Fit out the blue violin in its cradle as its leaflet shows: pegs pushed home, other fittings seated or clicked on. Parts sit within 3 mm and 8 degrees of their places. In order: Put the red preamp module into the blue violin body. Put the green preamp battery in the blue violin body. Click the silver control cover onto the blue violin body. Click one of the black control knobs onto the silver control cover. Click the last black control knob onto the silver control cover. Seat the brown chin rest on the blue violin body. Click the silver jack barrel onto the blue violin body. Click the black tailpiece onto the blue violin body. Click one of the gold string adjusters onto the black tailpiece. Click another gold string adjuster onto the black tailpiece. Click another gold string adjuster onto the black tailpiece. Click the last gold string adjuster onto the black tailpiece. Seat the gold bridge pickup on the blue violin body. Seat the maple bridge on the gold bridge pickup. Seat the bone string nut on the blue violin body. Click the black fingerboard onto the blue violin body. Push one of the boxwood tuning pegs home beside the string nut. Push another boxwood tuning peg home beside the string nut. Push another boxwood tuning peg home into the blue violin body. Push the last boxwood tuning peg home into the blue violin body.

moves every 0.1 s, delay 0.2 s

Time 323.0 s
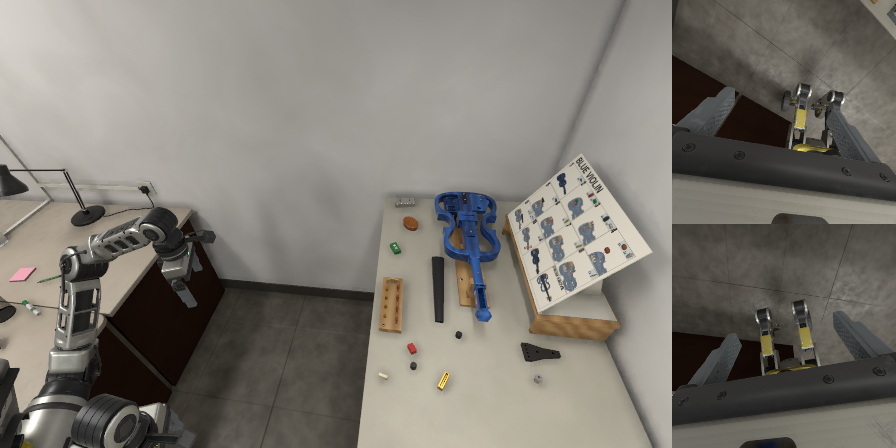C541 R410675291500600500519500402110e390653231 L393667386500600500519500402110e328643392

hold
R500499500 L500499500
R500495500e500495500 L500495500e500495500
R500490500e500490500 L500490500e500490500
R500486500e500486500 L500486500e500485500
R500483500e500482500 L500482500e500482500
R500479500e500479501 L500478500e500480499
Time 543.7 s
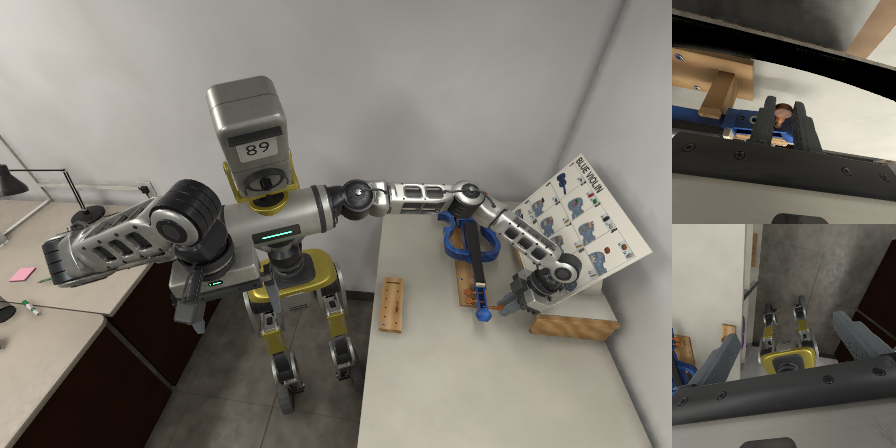C541 R452613325500600500403500475110e389589342 L600715389453588508482499402020e575644431

L495500501
L495500501
L495500501
L495500501
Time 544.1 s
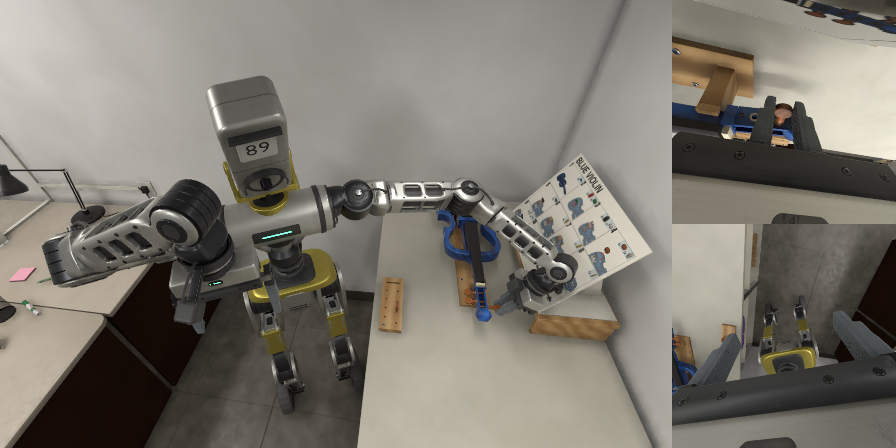C541 R452613325500600500403500475110e389589342 L598715390453588508482499402020e575643434

L495500501
hold
L498500500
L498500500500500501500
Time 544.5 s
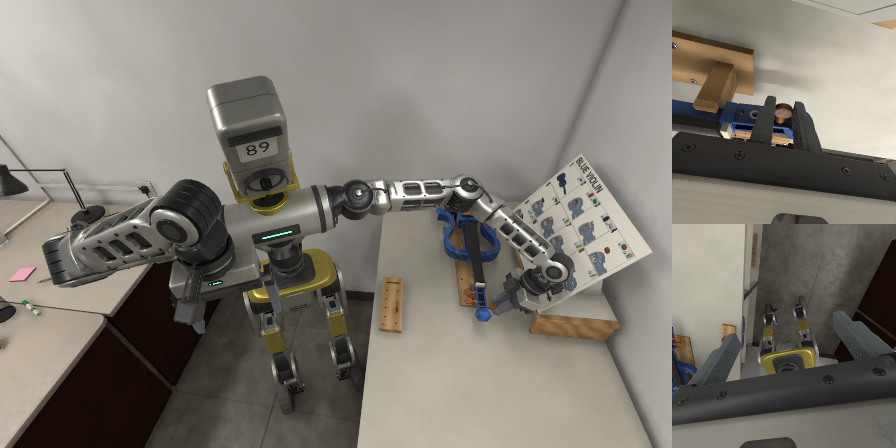C541 R452613325500600500403500475110e389589342 L596715390453588508482499402020e575642435

L500500500500500500500
L500500500500500500500
hold
hold
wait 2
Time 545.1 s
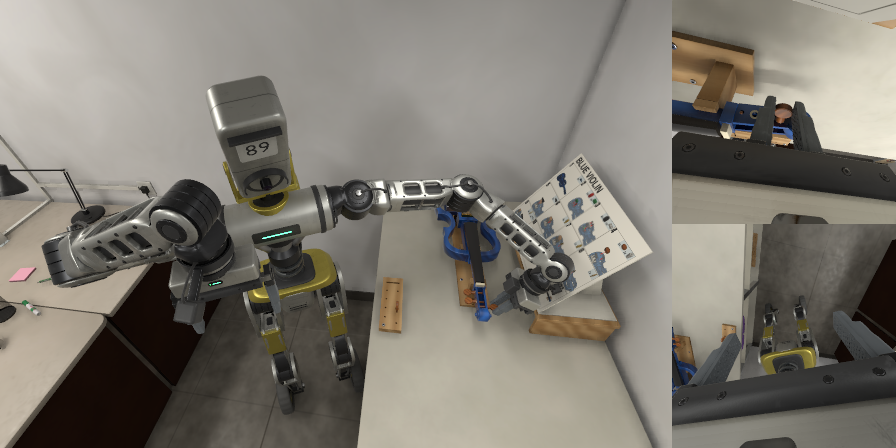C541 R452613325500600500403500475110e389589342 L596715390453588508482499402020e575642435

L499500500500500500515
L499500500500500501507
hold
hold
L501499500
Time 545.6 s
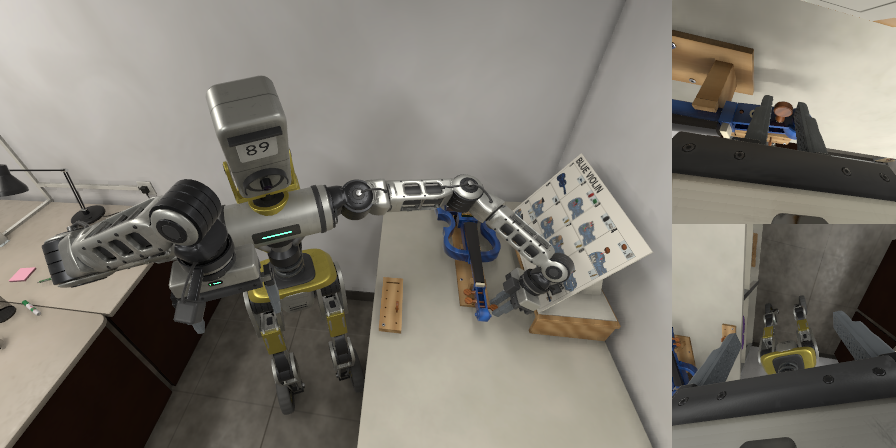C541 R452613325500600500403500475110e389589342 L596715390452587508482499402027e575643435

L501490500
L499480500499501500500
L493471502498507502500
L485467503495514505504
L478477503492522508500
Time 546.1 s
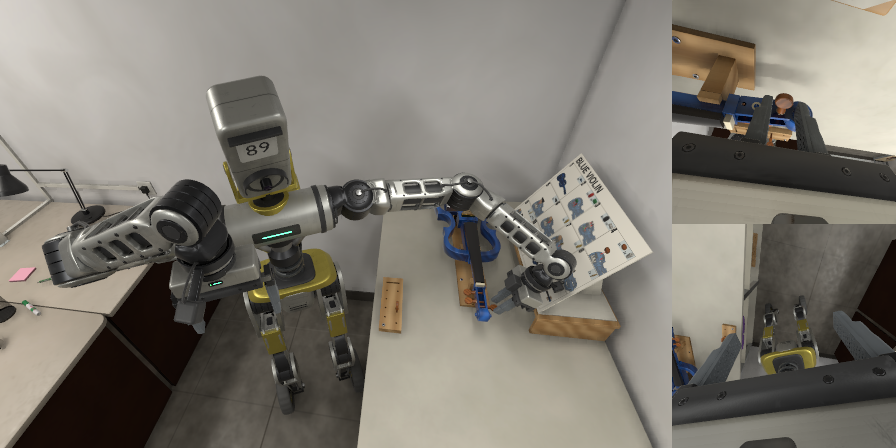C541 R452613325500600500403500475110e389589342 L596709390452587508480498402027e575640438

L472493505489528510500
L469501505487530512500
L469501506487530514500
L469501505486529514500
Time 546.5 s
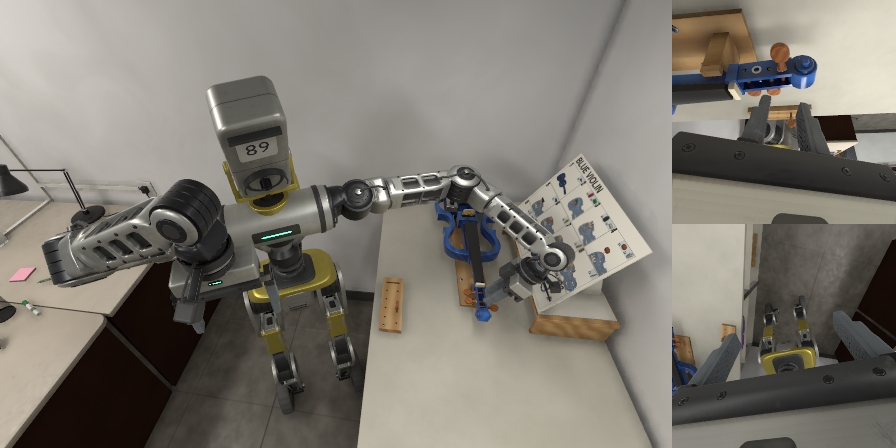C541 R452613325500600500403500475110e389589342 L585702392446583514448480417031e575638442

L469502505485528515500
L469502506485527516500
L469501506484527516500
L469501505483526516500
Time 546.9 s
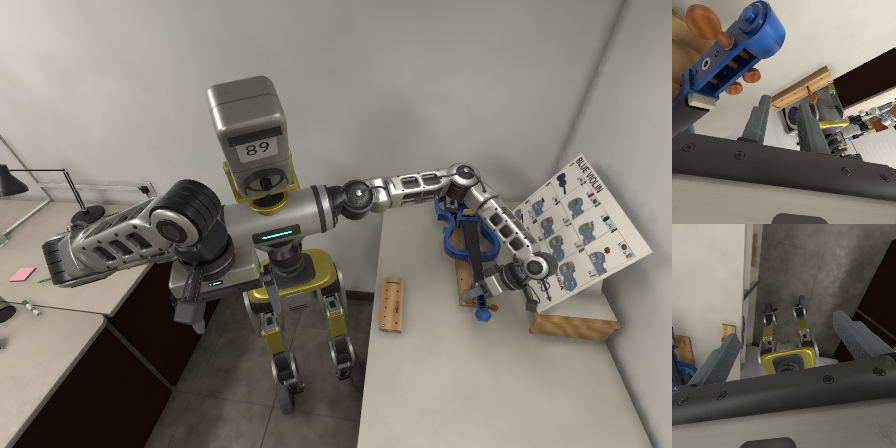C541 R452613325500600500403500475110e389589342 L571702394437574522426451454031e575638442

L469501505482525517500
L469501505482524518500
L470501505481523519500
L470501505480522520500
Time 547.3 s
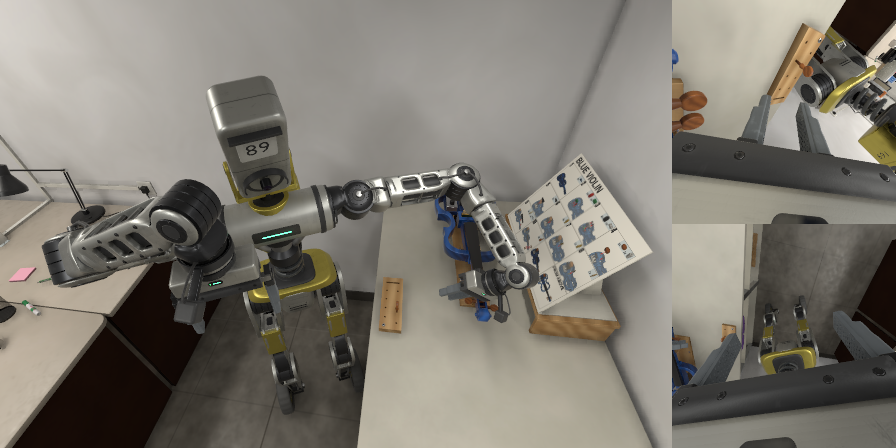C541 R452613325500600500403500475110e389589342 L557703396430565530432426500031e575638442

L470500505480521520500
L470500505480520520500
L470501505479519521500
L470501505479518521500
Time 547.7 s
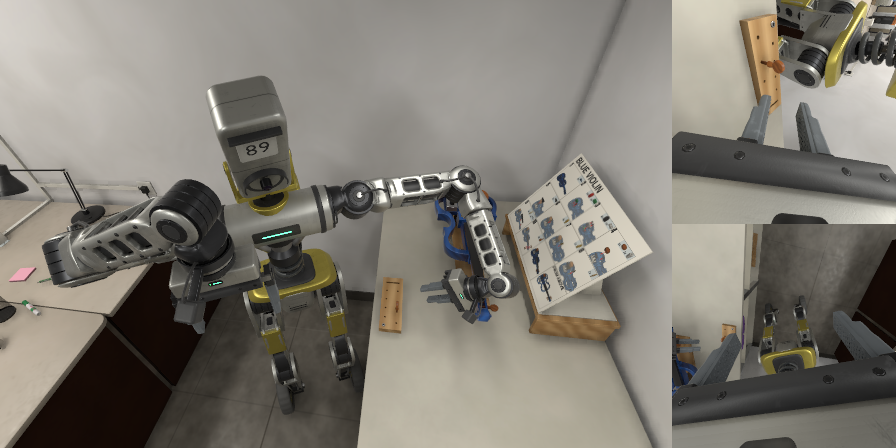C541 R452613325500600500403500475110e389589342 L544703398423553536463418543031e575640440

L472501504480516520500
L476503504483513518500
L481506503486509514500
L490510501492505508500
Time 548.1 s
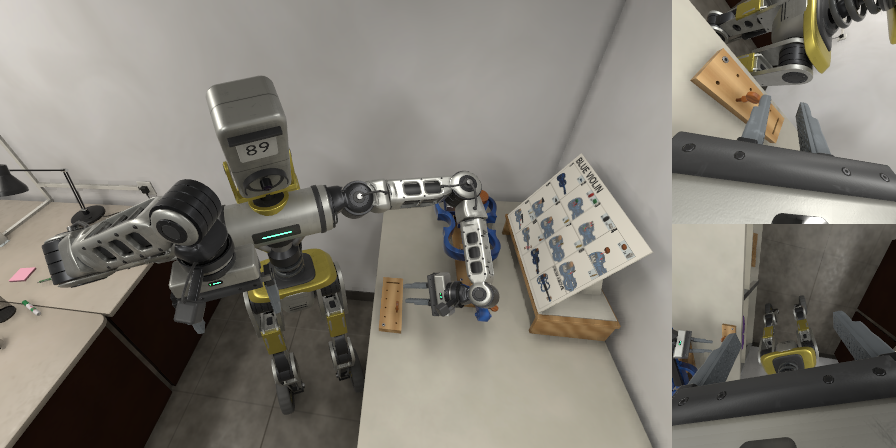C541 R452613325500600500403500475110e389589342 L531703400419541542502431572031e575643438

L497513500497502503500
L500510500
hold
hold
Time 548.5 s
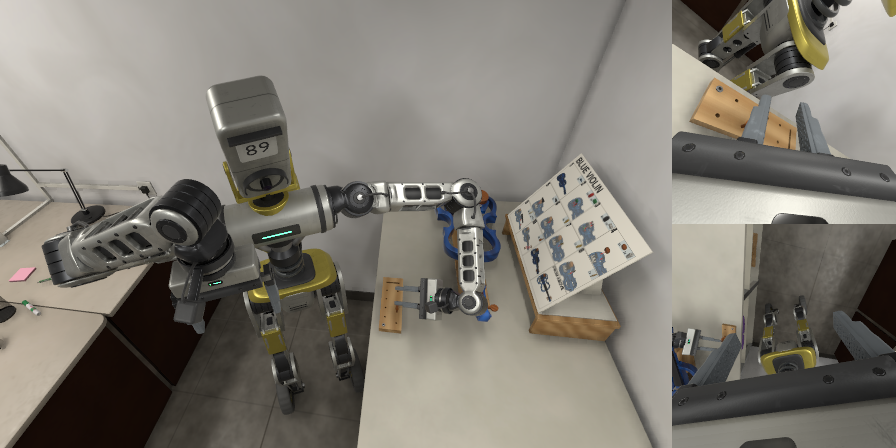C541 R452613325500600500403500475110e389589342 L527708400418537544515440579031e575646435

hold
L500506500
L500513500
L500516500e500504492
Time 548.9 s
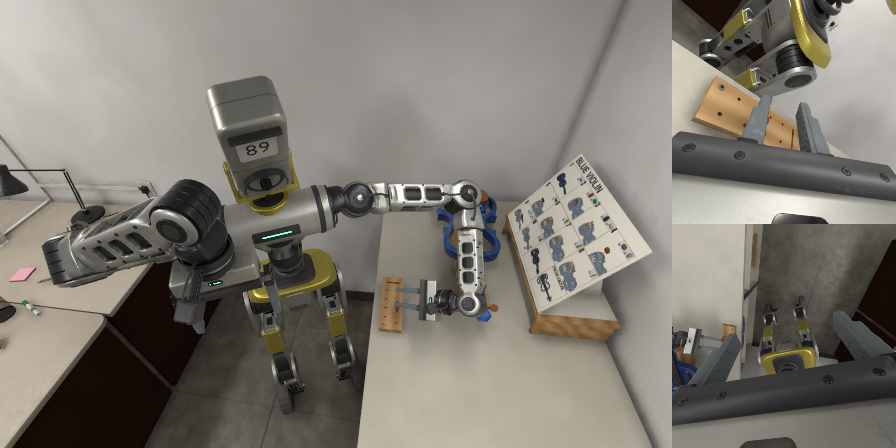C541 R452613325500600500403500475110e389589342 L527709400418537543514440579031e575647435

L499517500e500504491
L500514499e499506495
L500511501
L500507501
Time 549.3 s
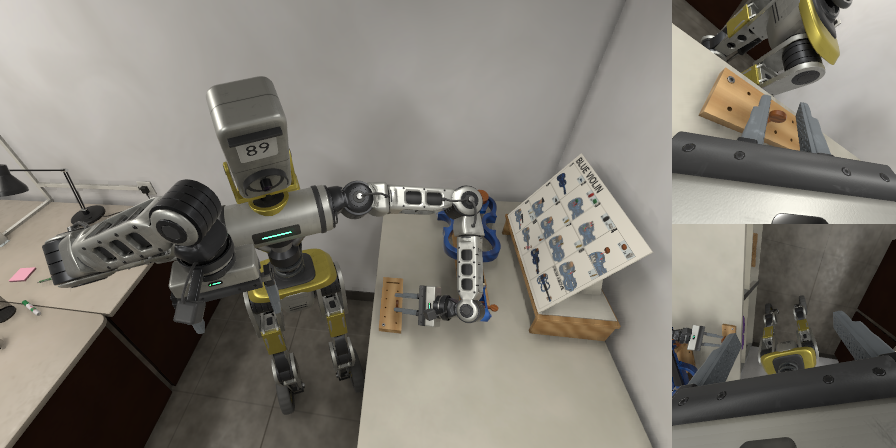C541 R452613325500600500403500475110e389589342 L527716400418537543514440579031e575650432

L500503499500500500469
hold
hold
L500500500
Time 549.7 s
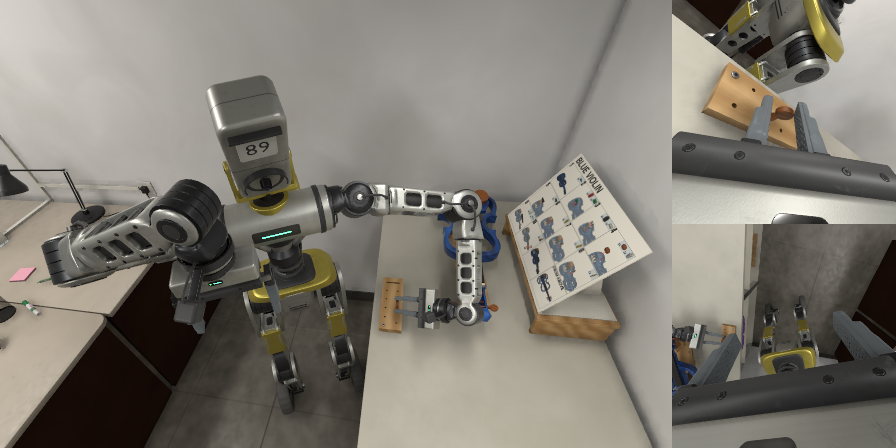C541 R452613325500600500403500475110e389589342 L527718400418537544514440578020e574651431

L500498500
L500490500
L501480500500499499500
L507474500505496494500
L513474500510492490500
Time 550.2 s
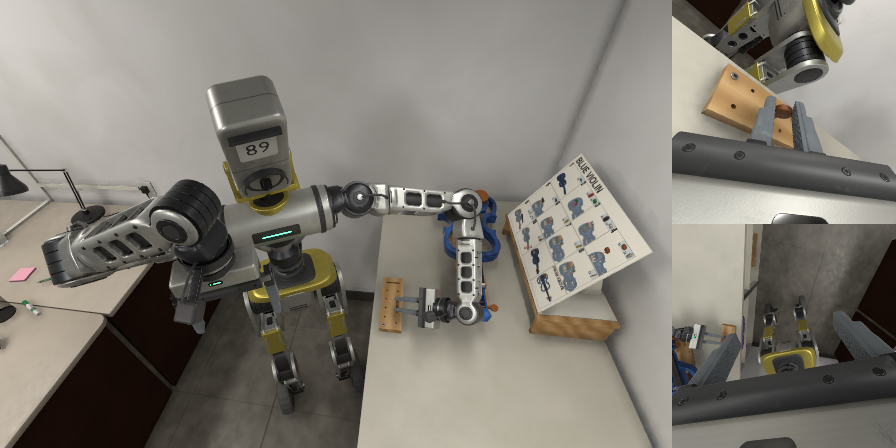C541 R452613325500600500403500475110e389589342 L527716400418537544514440578020e575650432

L520480499515488485500
L525486499519484482500
L527488498520482481500
L528488498519481481500
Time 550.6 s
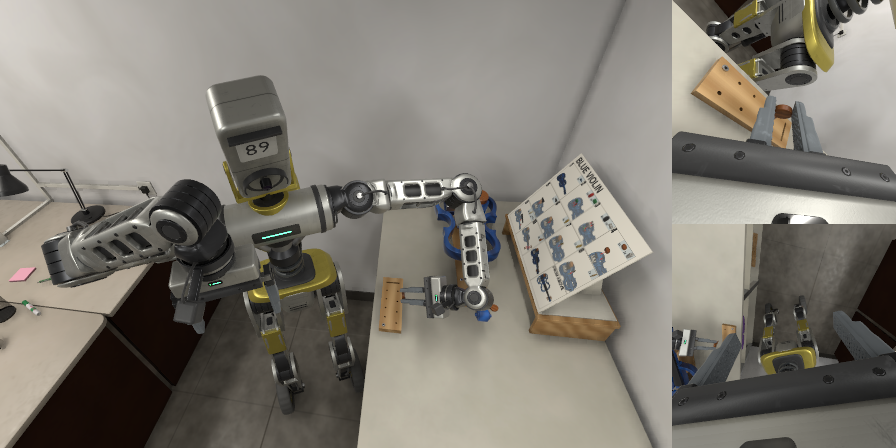C541 R452613325500600500403500475110e389589342 L534705400420545539491426566020e575640440

L528488499519479482500
L528488499519478482500
L528489499519478483500
L528491498519477484500
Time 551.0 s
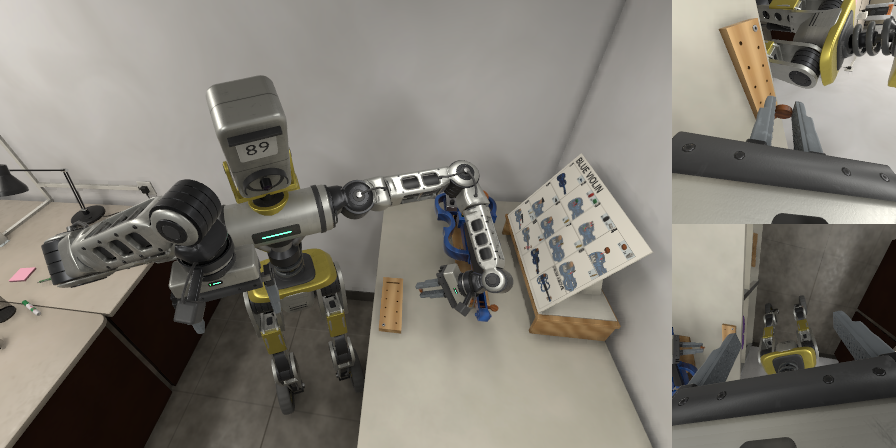C541 R452613325500600500403500475110e389589342 L546700400423557530453418533020e574635446

L527492498518476485500
L528494498517475486500
L528495498516474487500
L528497499516474488500
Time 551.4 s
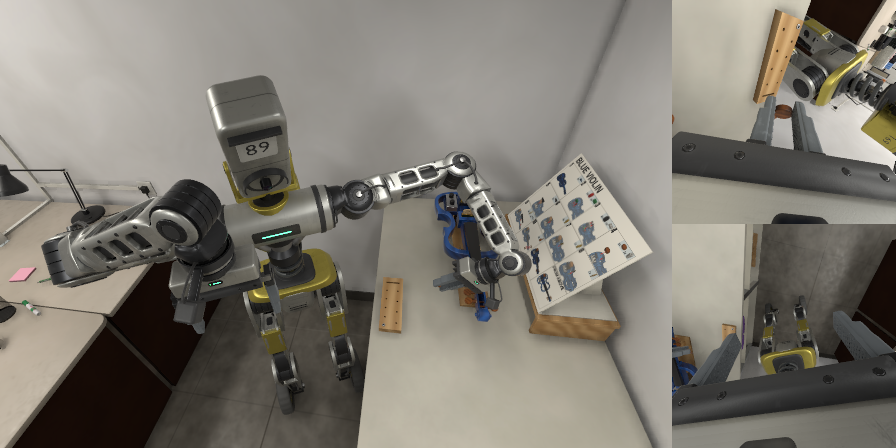C541 R452613325500600500403500475110e389589342 L559696399429567521430429489020e572631450

L528499498516473488500
L528501498515472489500
L528502498514471490500e499501504
L528503498514471491500
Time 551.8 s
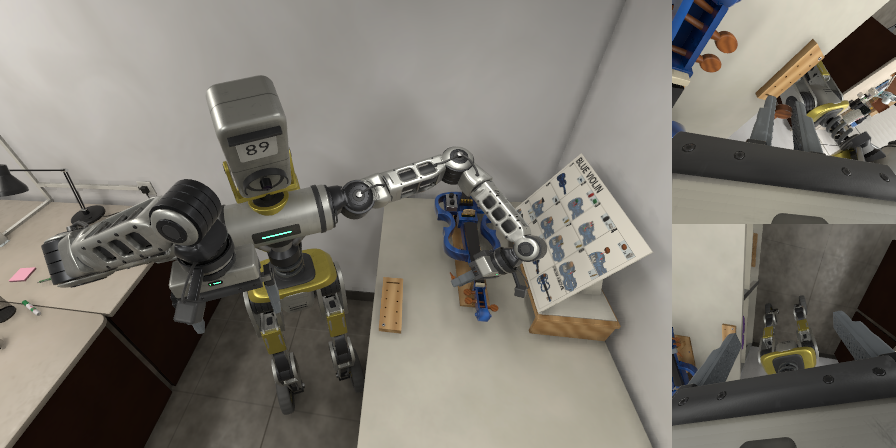C541 R452613325500600500403500475110e389589342 L571695399435575511433451444020e572629451

L528505498513470493500
L528507498512470494500
L528507498512470494500
L528508498511469495500
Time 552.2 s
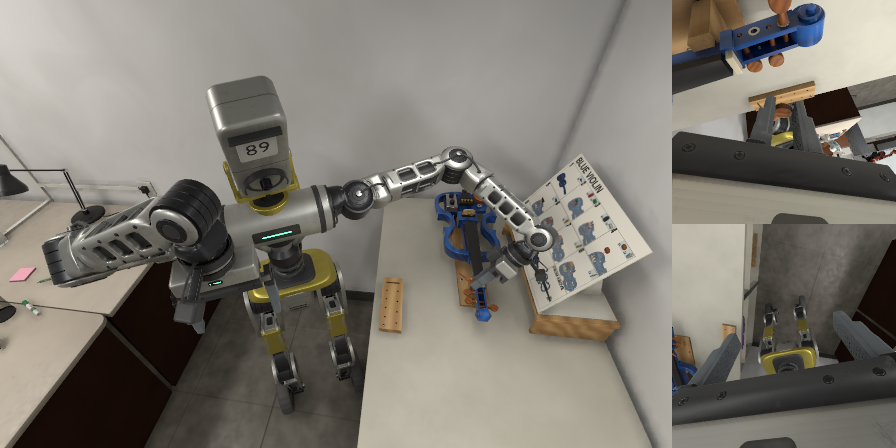C541 R452613325500600500403500475110e389589342 L584696398442581499463473411021e572630452

L528508498510468496500
L528509498510468497500
L528512498509469498500
L526517498507471499500
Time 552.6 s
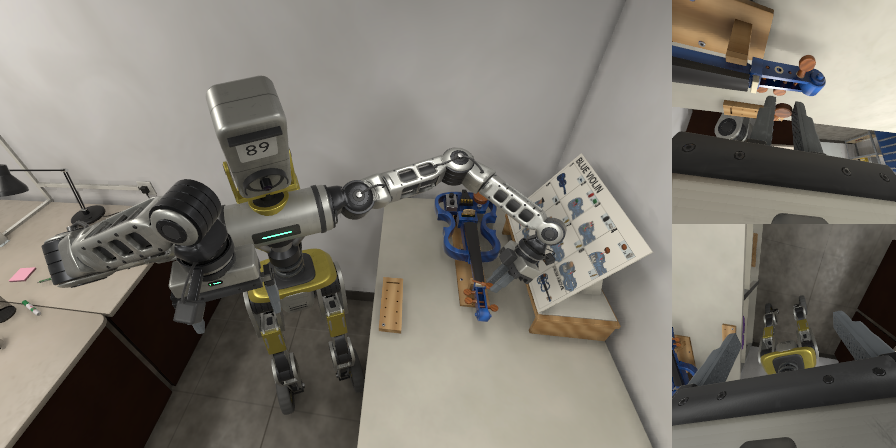C541 R452613325500600500403500475110e389589342 L595699398449585489502488401021e572630451

L518524499505480499500
L510529500503489500500
L504525499501495500500
L501517500
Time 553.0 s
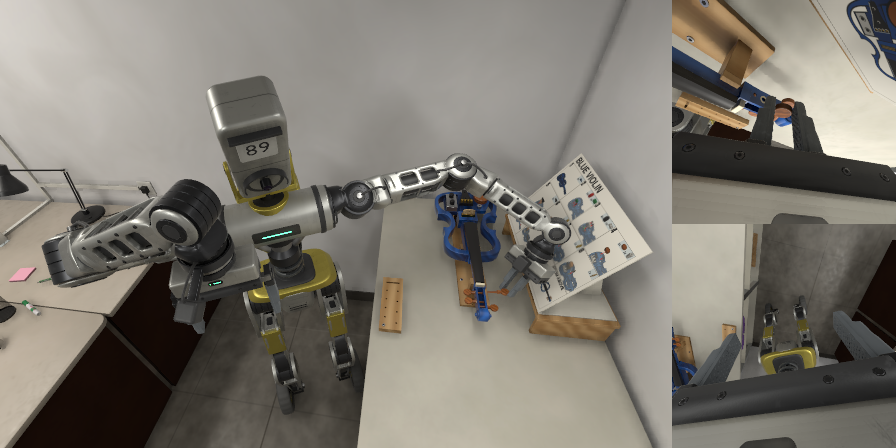C541 R452613325500600500403500475110e389589342 L606709397457588479543500410021e574635446

L500508500
hold
hold
hold
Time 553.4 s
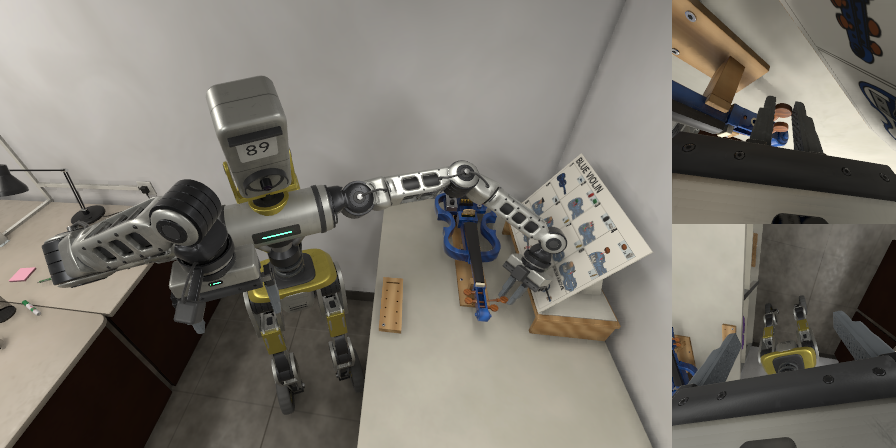C541 R452613325500600500403500475110e389589342 L607715397458588479546500411021e574637444

L500500500500504500500
L500500500500507501500
L499500500500509501500
L499499500501509501500
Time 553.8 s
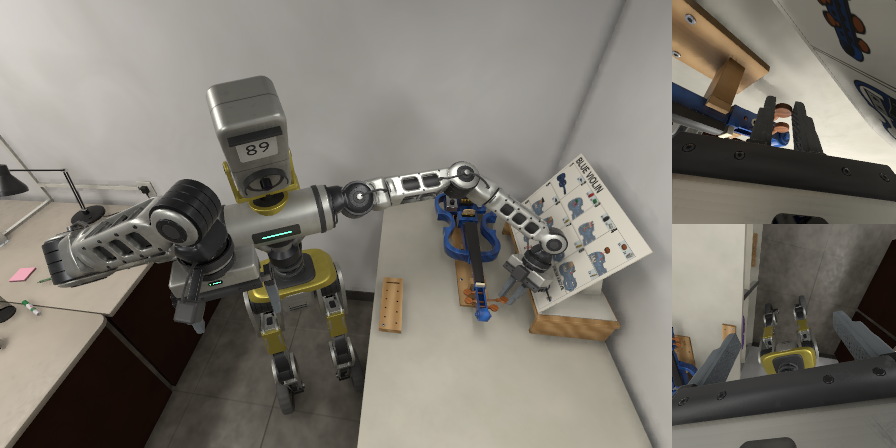C541 R452613325500600500403500475110e389589342 L606715397456588481541500409021e574638443

L499499500501508501500
L499500500500507501500
hold
hold
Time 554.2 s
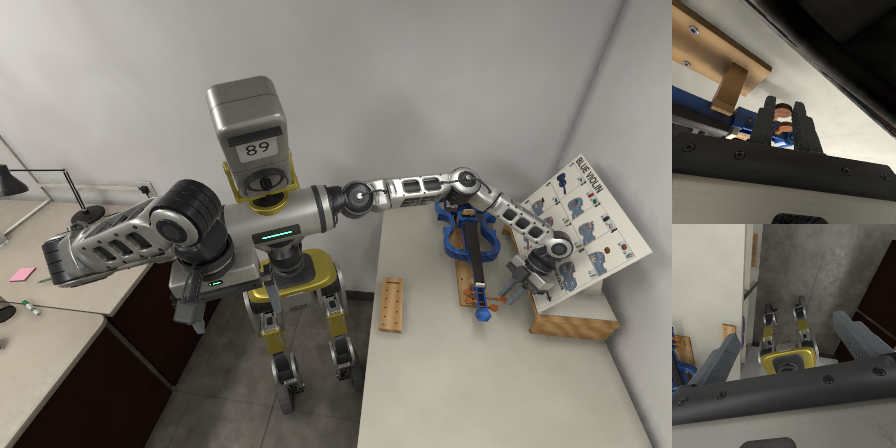C541 R452613325500600500403500475110e389589342 L606715397453587487529501404021e575641440

hold
L500499500
L500499500499500500500
L499500500
L497500501
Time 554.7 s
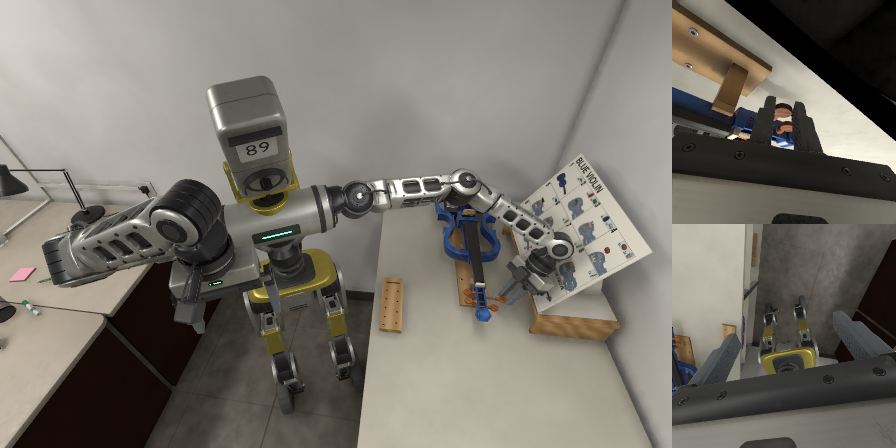C541 R452613325500600500403500475110e389589342 L606715397453587487528501404021e575640440

L496500501
L496500501
L496500501
L495500501
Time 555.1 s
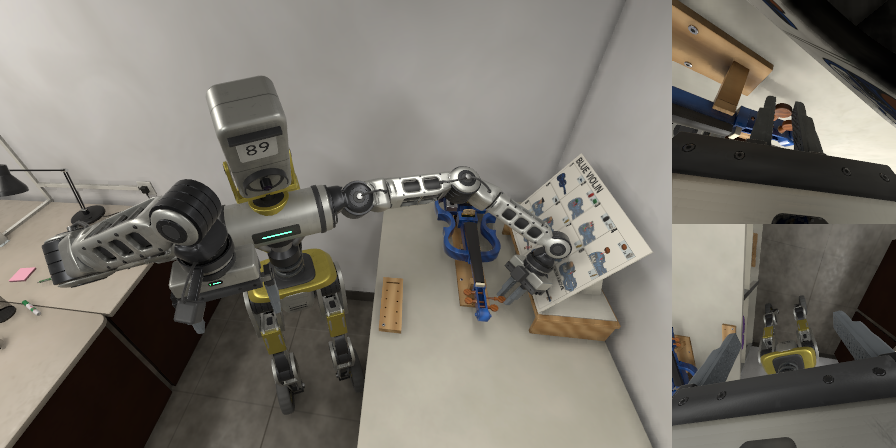C541 R452613325500600500403500475110e389589342 L604715397453587487528500404021e575639441

L495500501
L495500501
L496500501
L496500501
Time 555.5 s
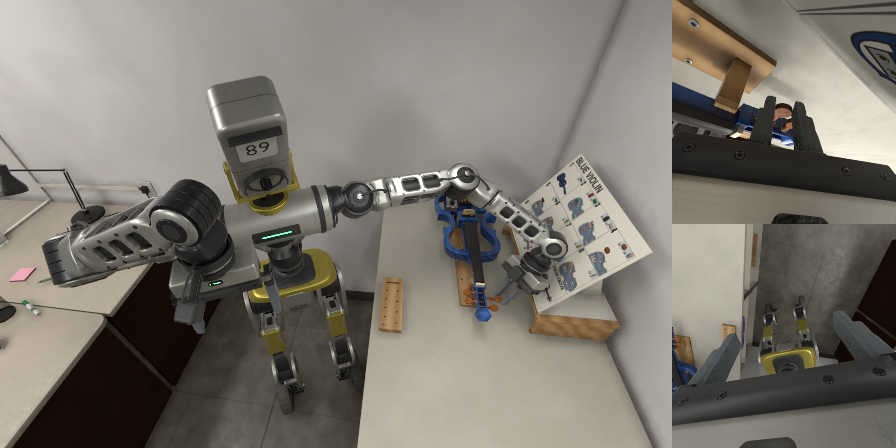C541 R452613325500600500403500475110e389589342 L603715398453587487528500404021e574638443

L496500501
L495500500
L495500501
L496500501
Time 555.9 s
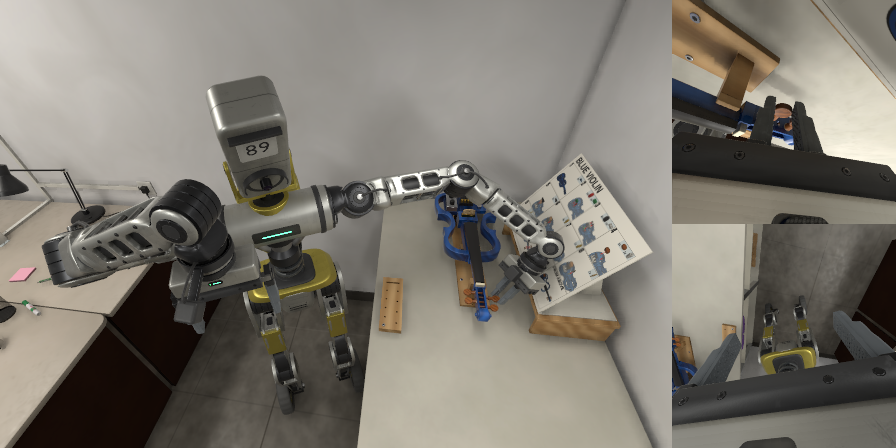C541 R452613325500600500403500475110e389589342 L600715398453587487528501404021e574636445

L496499501
L495499501
L496500501
hold
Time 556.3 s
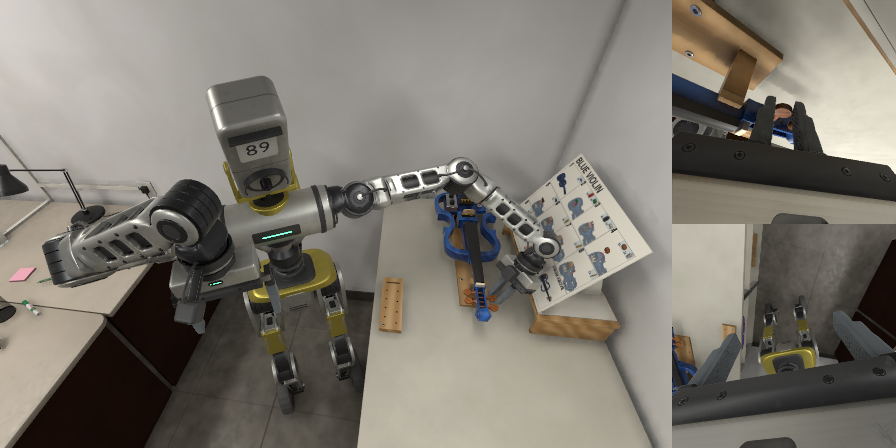C541 R452613325500600500403500475110e389589342 L599715398453587487528500404021e574635446

hold
L500500500
hold
hold
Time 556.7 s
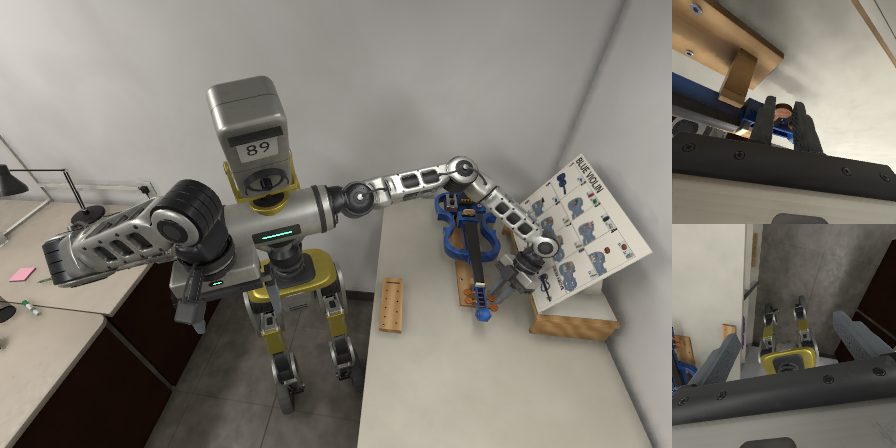C541 R452613325500600500403500475110e389589342 L599715398453587486528500404021e574635446

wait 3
L499500500500500500514
L499500500500500500507
hold
hold
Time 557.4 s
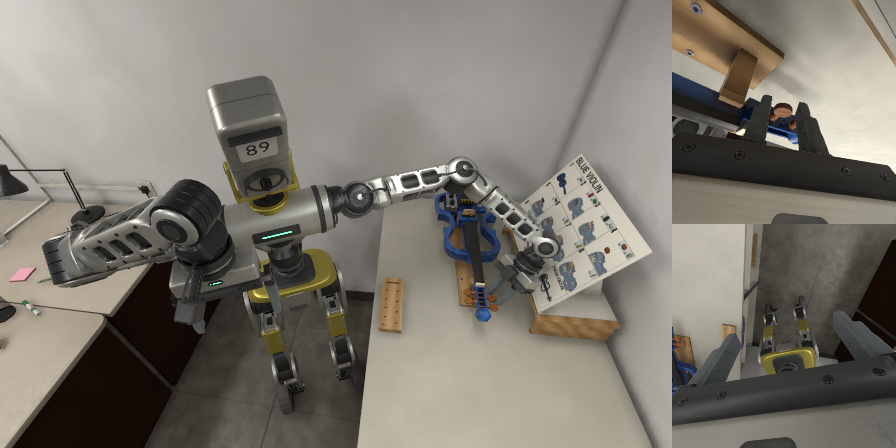C541 R452613325500600500403500475110e389589342 L598715398453587486528500404033e574635446

L500495500
L500486500
L499477498500500497500
L497471496502500492500
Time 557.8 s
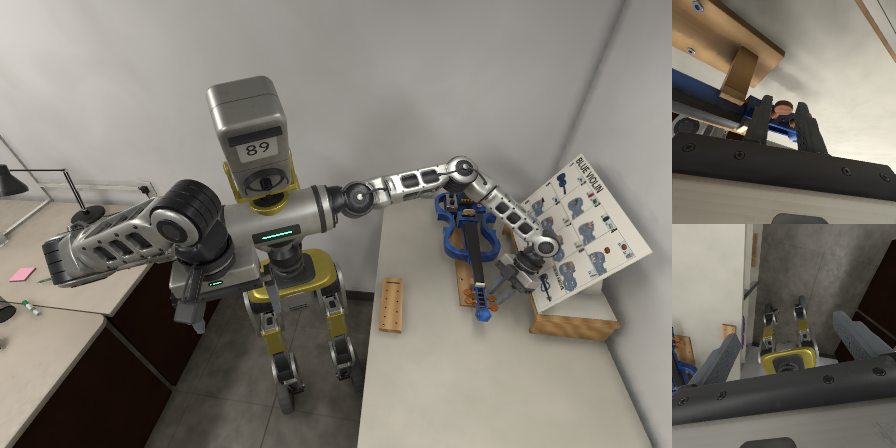C541 R452613325500600500403500475110e389589342 L598712398453587486528500404028e573634447

L495467492504500486532
L492464488505500479500
L492465487506500477500
L493469489506500479500
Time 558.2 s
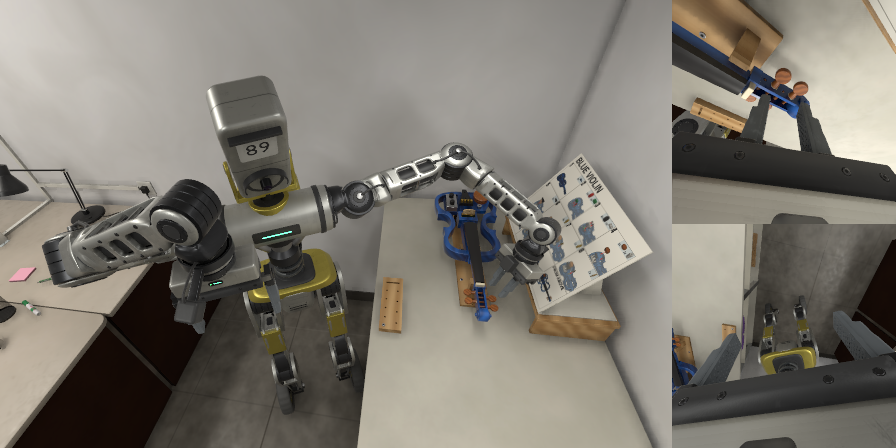C541 R452613325500600500403500475110e389589342 L597700396468594491528500404049e571627453

L494476491504500484500
L496483494503500489500
L498491497502500494500
L499497499
